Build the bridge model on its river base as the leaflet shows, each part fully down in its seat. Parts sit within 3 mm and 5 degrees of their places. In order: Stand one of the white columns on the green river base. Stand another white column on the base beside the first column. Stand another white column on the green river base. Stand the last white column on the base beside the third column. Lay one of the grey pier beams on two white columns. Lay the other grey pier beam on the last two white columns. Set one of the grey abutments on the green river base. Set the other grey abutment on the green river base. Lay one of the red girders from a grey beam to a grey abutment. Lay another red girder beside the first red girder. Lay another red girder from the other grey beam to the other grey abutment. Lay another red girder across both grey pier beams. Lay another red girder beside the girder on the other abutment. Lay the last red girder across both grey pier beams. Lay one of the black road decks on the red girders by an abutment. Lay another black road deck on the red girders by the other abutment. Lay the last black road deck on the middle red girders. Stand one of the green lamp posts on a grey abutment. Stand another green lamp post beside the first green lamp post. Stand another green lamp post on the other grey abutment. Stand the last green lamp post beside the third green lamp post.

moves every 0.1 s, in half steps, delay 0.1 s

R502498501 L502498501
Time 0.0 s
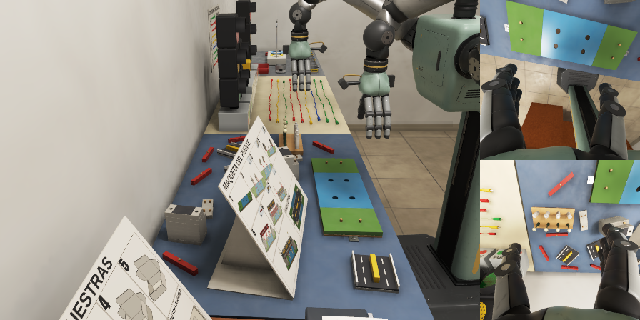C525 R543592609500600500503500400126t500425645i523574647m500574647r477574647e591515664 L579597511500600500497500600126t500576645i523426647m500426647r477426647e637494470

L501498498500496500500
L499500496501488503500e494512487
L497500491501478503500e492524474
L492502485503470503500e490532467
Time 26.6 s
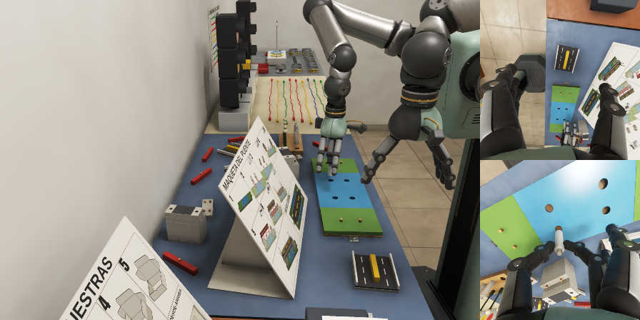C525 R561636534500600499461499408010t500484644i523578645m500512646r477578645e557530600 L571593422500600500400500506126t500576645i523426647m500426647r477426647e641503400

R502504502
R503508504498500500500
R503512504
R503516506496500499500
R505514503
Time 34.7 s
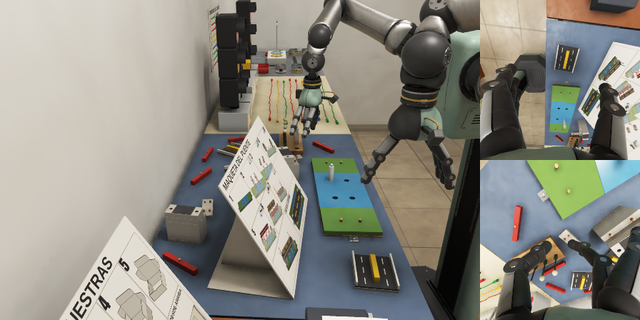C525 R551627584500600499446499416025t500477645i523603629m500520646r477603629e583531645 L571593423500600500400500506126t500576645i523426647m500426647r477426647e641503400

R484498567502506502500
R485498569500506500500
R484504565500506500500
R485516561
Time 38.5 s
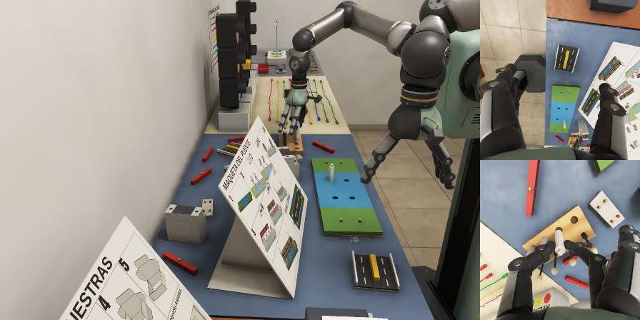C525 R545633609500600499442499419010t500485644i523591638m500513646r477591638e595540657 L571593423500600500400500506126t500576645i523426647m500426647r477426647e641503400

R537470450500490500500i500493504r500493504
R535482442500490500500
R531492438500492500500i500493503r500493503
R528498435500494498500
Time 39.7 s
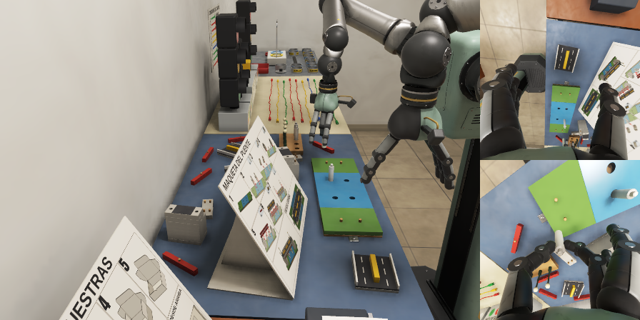C525 R563628569500600500455500411010t500485644i523579644m500512646r477579644e575528635 L571593423500600500400500506126t500576645i523426647m500426647r477426647e641503400

R526500435498494500500e463486435
R526502435500496500500e463490433
R526502433500496498500e464494429
R526502433498494498500e468494428
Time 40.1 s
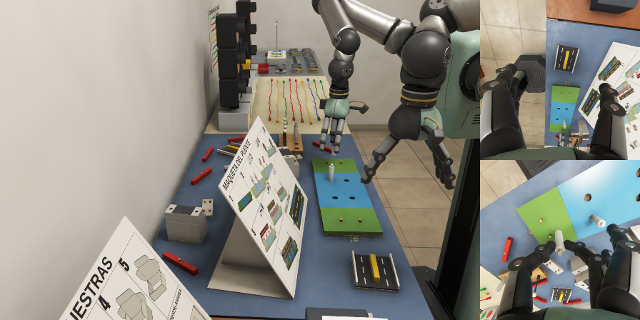C525 R569628554500600500458500409010t500485644i523579644m500512646r477579644e567525620 L571593423500600500400500506126t500576645i523426647m500426647r477426647e641503400

R524504437498494500500e473498429
R519514440e475508431
R512524446
R506532461
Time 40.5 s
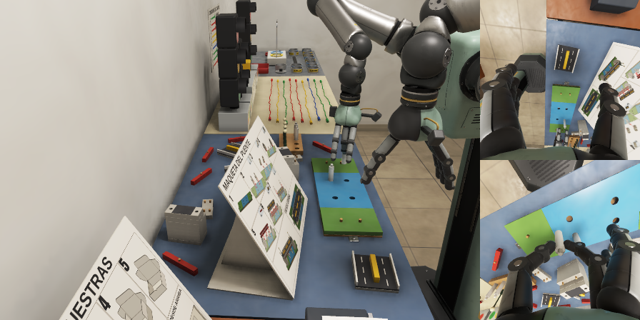C525 R574631538500600500461500408010t500485644i523579644m500512646r477579644e559526600 L571593422500600500400500506126t500576645i523426647m500426647r477426647e641503400

R502534477
R503530491
R502522500
R502512502
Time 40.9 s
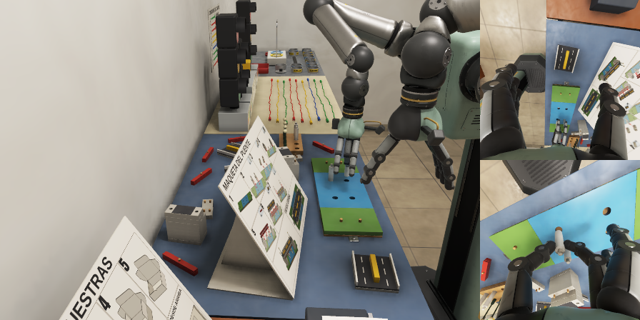C525 R574637533500600500461500408010t500485644i523579644m500512646r477579644e556530595 L571593422500600500400500506126t500576645i523426647m500426647r477426647e641503400

R502502502
hold
hold
hold
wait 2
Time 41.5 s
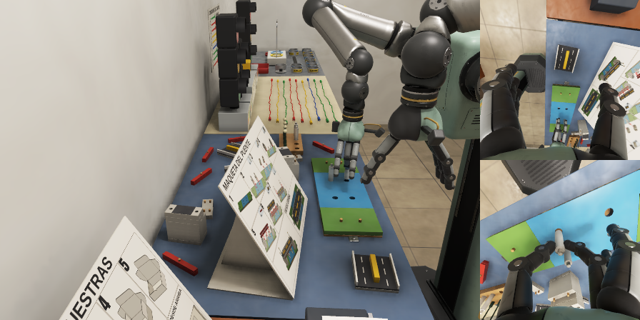C525 R574639533500600499461499408010t500485644i523579644m500512646r477579644e556531595 L571593422500600500400500506126t500576645i523426647m500426647r477426647e641503400

R503500504
hold
hold
R500498502
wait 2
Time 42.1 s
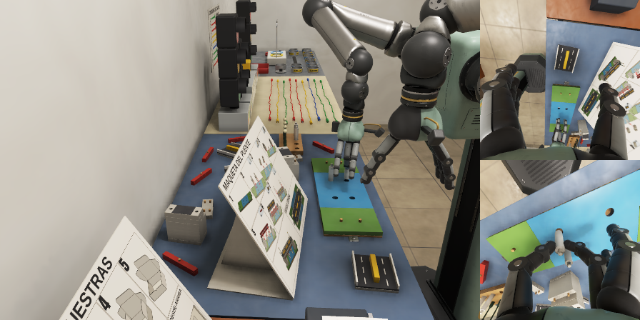C525 R574639533500600499461499408010t500485644i523579644m500512646r477579644e556531595 L571593422500600500400500506126t500576645i523426647m500426647r477426647e641503400

R502500502498498500500
R503504504496498501500
R503506506494500501500
R503506504492502503500
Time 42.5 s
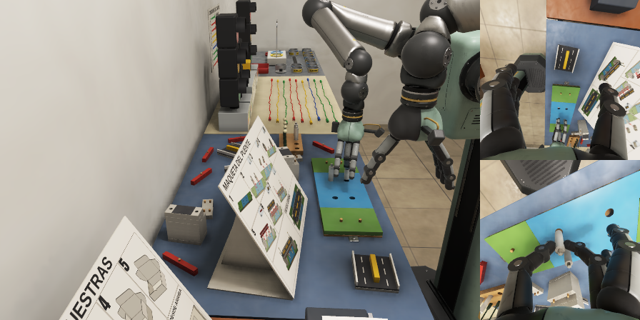C525 R574640533500600498462498407010t500485644i523579644m500512646r477579644e556532596 L571593422500600500400500506126t500576645i523426647m500426647r477426647e641503400

R501504504494500503500
R500502502496500501500
R502500502
hold
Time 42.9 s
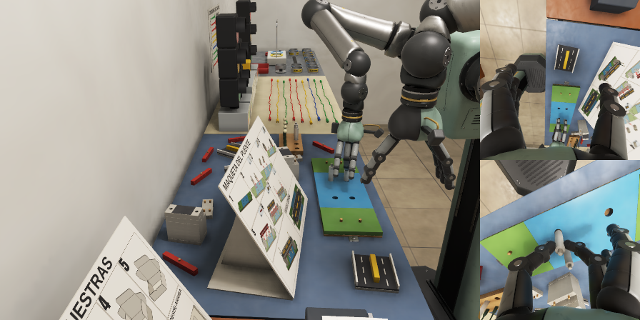C525 R574641534499600494462494408010t500485644i523579644m500512646r477579644e556533599 L571593422500600500400500506126t500576645i523426647m500426647r477426647e641503400

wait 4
R502500502
R504504501
R504506501
R502506502
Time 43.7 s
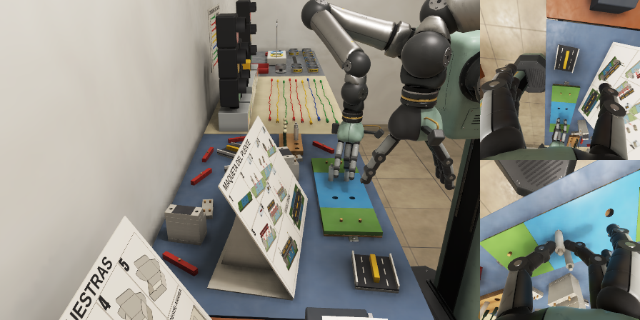C525 R574641534499600494462494408010t500485644i523579644m500512646r477579644e556534599 L571593422500600500400500506126t500576645i523426647m500426647r477426647e641503400

R500504502
R502504502
R502506502
R502506502
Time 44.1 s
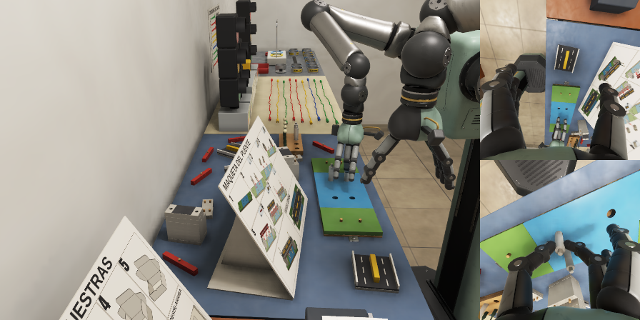C525 R574643534499600494462494408010t500485644i523579644m500512646r477579644e555535599 L571593422500600500400500506126t500576645i523426647m500426647r477426647e641503400

R500506502
R500506502
R502504502
hold
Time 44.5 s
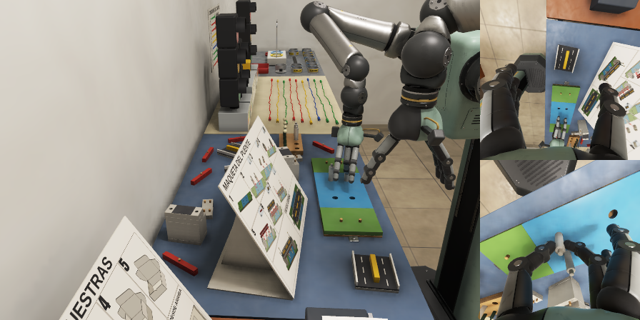C525 R574644534499600494462494408010t500485644i523579644m500512646r477579644e555536599 L571593422500600500400500506126t500576645i523426647m500426647r477426647e641503400

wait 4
Rt500506498m500490496
Rt500500499m500499500
Rt500499500m500501500
Rt500499500
Rt500499500m500500499
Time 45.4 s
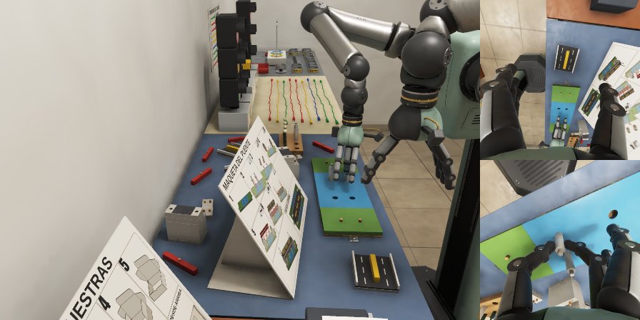C525 R574644534499600494462494408013t500484644i523579644m500514647r477579644e555536599 L571593422500600500400500506126t500576645i523426647m500426647r477426647e641503400

Rt500499500i500502499m500501500r500502499
Rt500494500i500504498m500506500r500504498
Rt500493500i500514493m500507500r500514493
Rt500495500i500514492r500514492
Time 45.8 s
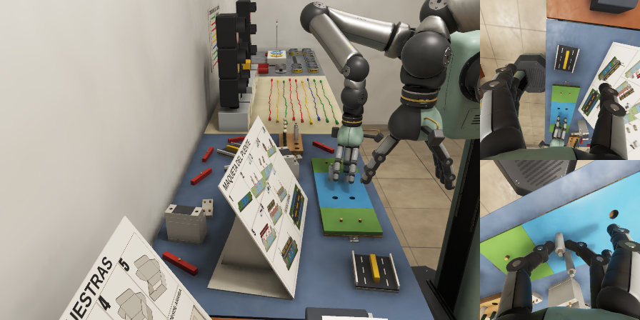C525 R574644534499600494462494408016t500482644i523580644m500516646r477580644e555536599 L571593422500600500400500506126t500576645i523426647m500426647r477426647e641503400

Ri500517489m500503500r500517489
hold
Ri500508494r500508494
R502492502i500505496r500505496
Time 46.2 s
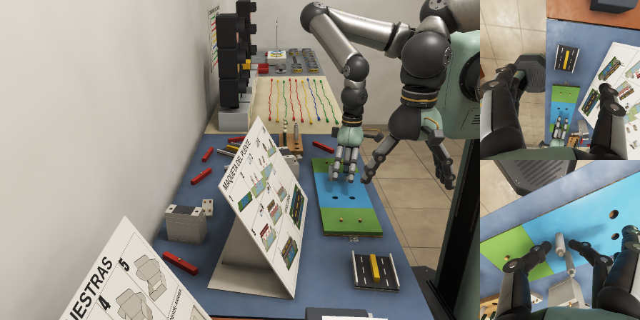C525 R574644534499600494462494408026t500477644i523598633m500521646r477598633e555536599 L571593422500600500400500506126t500576645i523426647m500426647r477426647e641503400

R502478502e507478505
R503462504
R503450504
R501450506500498500500i500501499r500501499
